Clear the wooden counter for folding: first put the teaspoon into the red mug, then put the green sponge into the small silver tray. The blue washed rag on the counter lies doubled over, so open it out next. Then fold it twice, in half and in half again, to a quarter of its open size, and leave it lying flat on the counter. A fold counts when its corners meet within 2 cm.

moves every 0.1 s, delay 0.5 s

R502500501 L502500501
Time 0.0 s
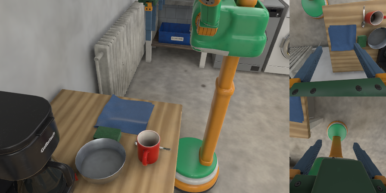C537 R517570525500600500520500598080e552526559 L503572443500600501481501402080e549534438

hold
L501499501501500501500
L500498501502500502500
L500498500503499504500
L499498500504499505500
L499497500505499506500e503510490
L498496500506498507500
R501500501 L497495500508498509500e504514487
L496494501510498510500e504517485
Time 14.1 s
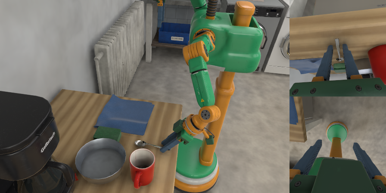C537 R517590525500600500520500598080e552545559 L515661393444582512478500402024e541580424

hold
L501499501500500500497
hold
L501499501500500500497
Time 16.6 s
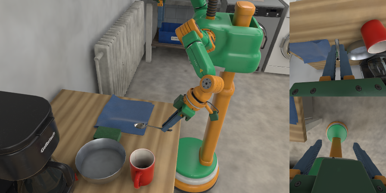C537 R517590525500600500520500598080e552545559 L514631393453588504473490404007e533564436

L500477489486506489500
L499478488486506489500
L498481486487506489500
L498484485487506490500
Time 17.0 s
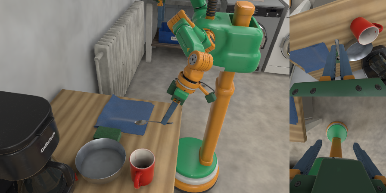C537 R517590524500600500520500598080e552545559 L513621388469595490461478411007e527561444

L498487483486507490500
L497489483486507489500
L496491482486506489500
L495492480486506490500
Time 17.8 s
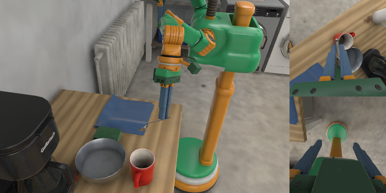C537 R517590525499600500520500598080e552545559 L510608374496589455435463433007e519565451

L493519487491504493500
L494531495495502497500
L495538500
L495537502499501500500
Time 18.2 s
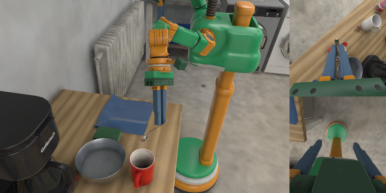C537 R517590525499600500520500598080e552545559 L508607366505580440425463445007e516571450

L497532503
L498527503
L498521502
L498517502
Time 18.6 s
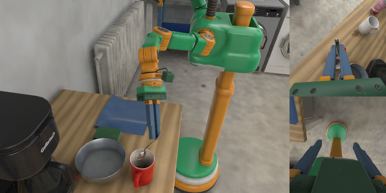C537 R517590525500600500520500598080e552545559 L504621362508573432420464452007e512580452

L499509502
L501502502
hold
hold
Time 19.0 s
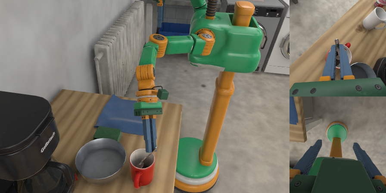C537 R517590525500600500520500598080e552545559 L502632362508573432420464452007e510587453

hold
hold
L501481506500500500537
L499464511501499501500e501479507
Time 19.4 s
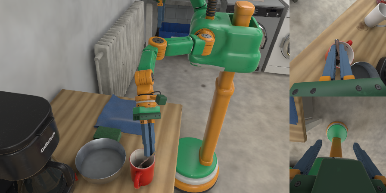C537 R517590525500600500520500598080e552545559 L501635363507573432420464452007e510588453

L493465520504497506500e502475508
L488475526507495510500
L484487528510494513500
L482497528511494514500
L481501528511494514500
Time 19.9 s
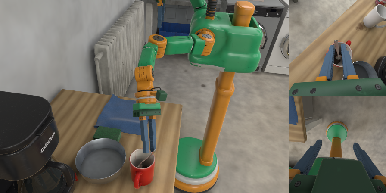C537 R517590525500600500520500598080e552545559 L501625366507574434421463451044e510584455

L482502528511494514500
L482502528511494514500
L481502528512494515500
L481504526512494515500
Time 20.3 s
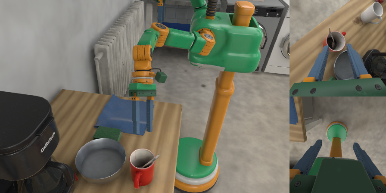C537 R517590525500600500520500598080e552545559 L493621377497583445433457439044e511576458

L481507524512494514500
L481510522511494514500
L481512520511494514500
L481515518512494514500
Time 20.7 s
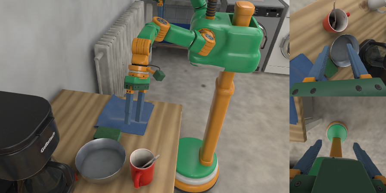C537 R517590525500600500520500598080e552545559 L486621387485589457447456428044e511572462

L481517515511494514500
L481518514511494514500
L482518513511494514500
L482518513511494514500
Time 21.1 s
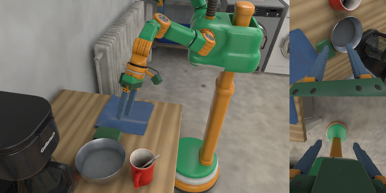C537 R517590525500600500520500598080e552545559 L477626397469590469463459417044e512570464

L481518513511494514500
L481518513511494514500
L483516512510494513500
L491509508506497509500
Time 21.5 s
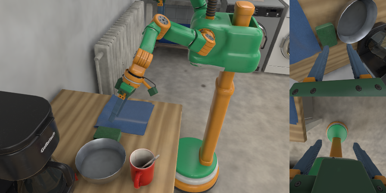C537 R517590525500600500520500598080e552545559 L467635403451585482481469407044e511571462

L499502503
hold
L501499501
L500501501500500500526
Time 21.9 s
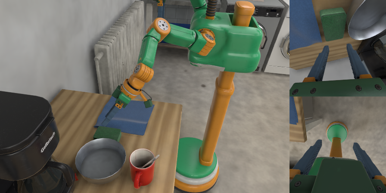C537 R517590525500600500520500598080e552545559 L459642408438577489493481402044e511574459

L495511499
L491521498
L492525497
L495523497
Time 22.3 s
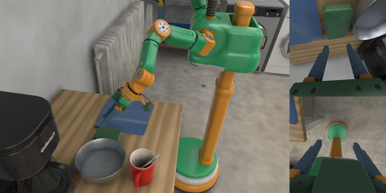C537 R517590525500600500520500598080e552545559 L458643409435576490494482402045e511574458

L498520498
L501518499
L502511500
hold
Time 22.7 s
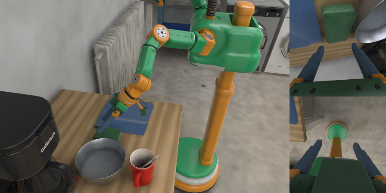C537 R516590525500600500520500598080e552545559 L454652407435576490494483402070e510581455

hold
hold
L502500501500500500463
hold
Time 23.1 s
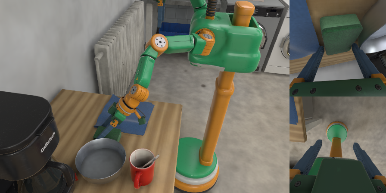C537 R517590525499600500520500598080e552545559 L454658407435575490494482402070e510587453

hold
hold
hold
hold
L501493502
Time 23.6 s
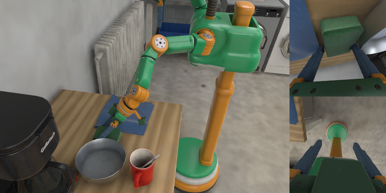C537 R517590525500600500520500598080e552545559 L454658406435575490494482402041e510587453

L501479504
L501468505
L502465505
L502472504
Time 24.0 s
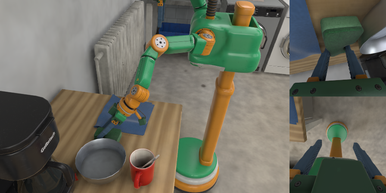C537 R517590525500600500520500598080e552545559 L454658407435575490494482402035e510587453

L501486502
hold
L501500500
hold
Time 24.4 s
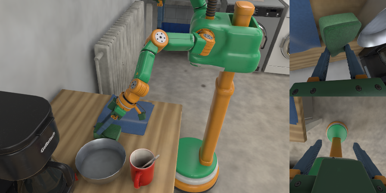C537 R516590525500600500520500598080e552545559 L454649408435576490494482402035e510579457

hold
L503482487497496502500
L504469470495493503500
L506475457494492504500
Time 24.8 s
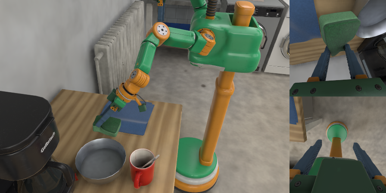C537 R517590525500600500520500598080e552545559 L454644408435576490494482402035e511577457

L506490450493491504500
L505503450493491504500
L504512456494493503500
L502523473496496502500
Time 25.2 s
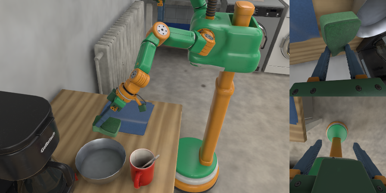C537 R517590525500600500520500598080e552545559 L455637402434574484500479402035e512575456

L500531487
L500529496499499501500
L501523499
L501513500
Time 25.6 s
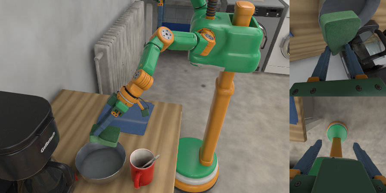C537 R517590524499600500520500598080e552545559 L456636384434570472511472405035e515582445

hold
hold
hold
hold
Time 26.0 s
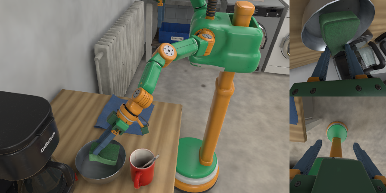C537 R517590525500600500520500598080e552545560 L455650378433568469513470406035e517593440

hold
L503499502
hold
L502498502
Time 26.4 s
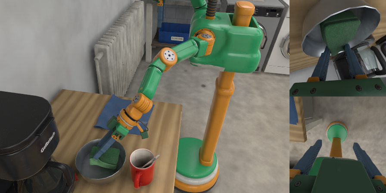C537 R517590525500600500520500598080e552545559 L455651377434568469513470406035e517594439

hold
hold
hold
L502499502500500500537
hold
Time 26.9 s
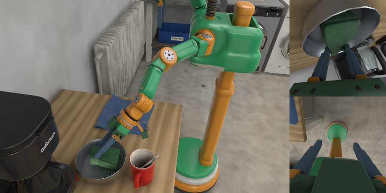C537 R517590525500600500520500598080e552545559 L456651378434568469513470406035e517593440

hold
hold
L504491502
L508474505
L511463510501499499500
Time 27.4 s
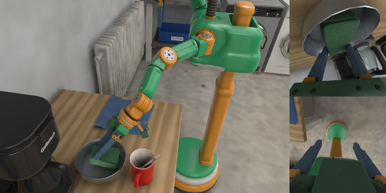C537 R517590525500600500520500598080e552545559 L456651378434568469513470405066e517593440

L514460515502498498500
L513469521504495495500
L512483528508493491500
L511496532510491489500
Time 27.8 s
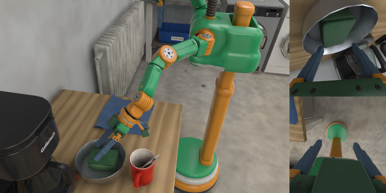C537 R516590524500600500520500598080e552545559 L457646378434568469513470405072e516588442

L510503532510490489500
L510506532510490489500
L510507533511491489500
L510508535511491488500
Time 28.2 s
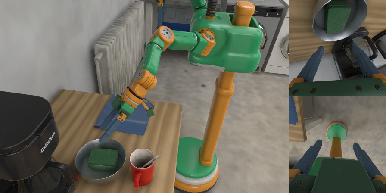C537 R517590525500600500520500598080e552545559 L463633388443577470519477405072e513576452

L510510537511491488500
L511512538511491489500
L512516542511491488500
L513519545511491488500
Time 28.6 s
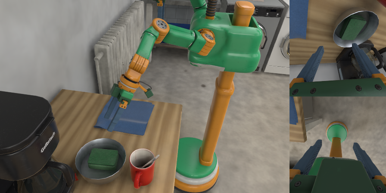C537 R517590525500600500520500598080e552545559 L467635402461589475530486406072e510574463

L514522547511490488500
L514523549511490488500
L514524550511491488500
L511518538509493491500e500506509
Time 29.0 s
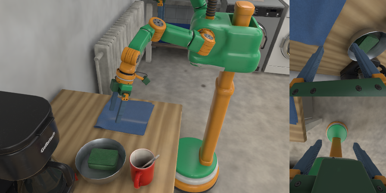C537 R517590525500600500520500598080e552545559 L470640416477596483541493409072e508577471

L507509520
hold
hold
L501500501501500500500
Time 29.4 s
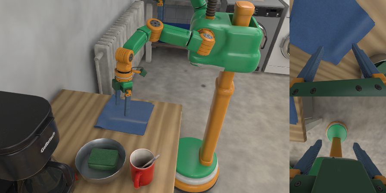C537 R517590525500600500520500598080e552545559 L476651438498600496554498416072e507582480

hold
hold
hold
hold
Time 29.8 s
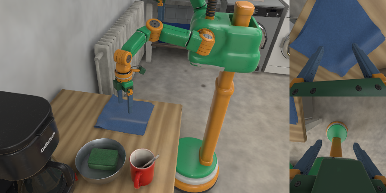C537 R517590524500600500520500598080e552546559 L477652441500600499555499417072e507582481

L501500500
hold
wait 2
L501514501500500500497
L502527501500500500497
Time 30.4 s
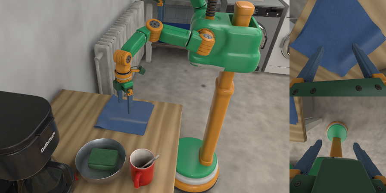C537 R517590525500600500520500598080e552546559 L477652441500600500555500417072e507582481

L501525500
L501515500
L502506500
L502503501
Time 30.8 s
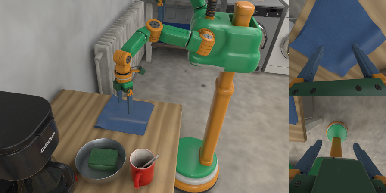C537 R517590525500600500520500598080e552546559 L477655441500600500555500417070e507583480

hold
hold
L501503499500507500500
L502503498500515500500
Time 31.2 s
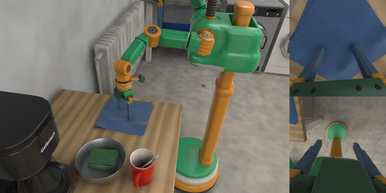C537 R517590525499600500520500598080e552546559 L477662441500600500555500417069e506587480

L503503497500519500500
L503503496500519500500
L503503496500519500500
L503503496500519499500
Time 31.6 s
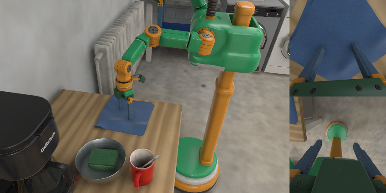C537 R517590525500600500520500598080e552546559 L477662440500600500549500413069e506587480

L503503497500519499500
L503503497500519500500
L503503497500519500500
L503503497499519500500
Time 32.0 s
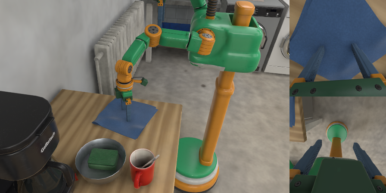C537 R517590525499600500520501598080e552546559 L478662439499600500527500404069e506587478

L503503497499519500500
L503503497500518500500
L503503496500518500500
L504503497499519500500
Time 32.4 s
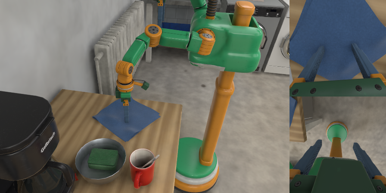C537 R517590525499600500520501598080e552546559 L479662438500600500495500400069e506586477

L504503498499519500500
L504503498500519499500
L504503497500519499500
L503503498499519500500
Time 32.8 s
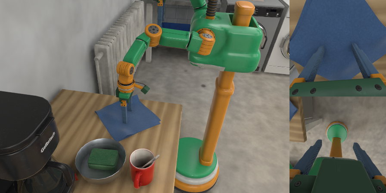C537 R517590525500600500520500598080e552546559 L479662437499600500472500404069e506586476

L503503499499519500500e500496498
L504503499500519500500
L504503498500519500500
L504503499500519500500
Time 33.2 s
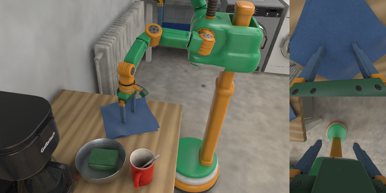C537 R517590525499600500520500598080e552546559 L481662436500600500444500417069e506585476

L504503500500519500500
L505503500499518500500
L505503499499519500500
L504503500500519500500
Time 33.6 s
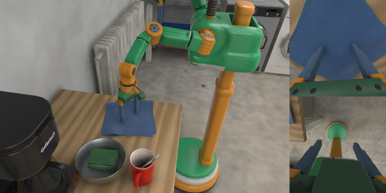C537 R517590525500600500520500598080e552545559 L482662435500600500423500436069e506583475

L505503500500519500500
L505503500500519500500
L505503501500519500500
L505503501500519500500
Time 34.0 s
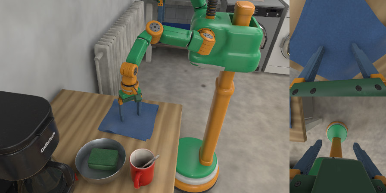C537 R517590525500600500520500598080e552545559 L483662435500600500410500456069e507581475

L505503501500519500500
L505503501500519500500
L505503502500519500500
L506503502500519500500
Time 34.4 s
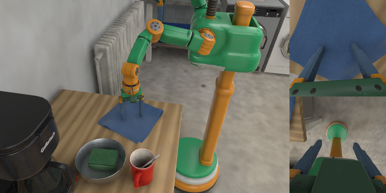C537 R517590525500600500520500598080e552545559 L485662435500600500401500483069e507580475

L506503502500519500500
L506503502500519500500
L506503502500518500500
L505503502500519500500
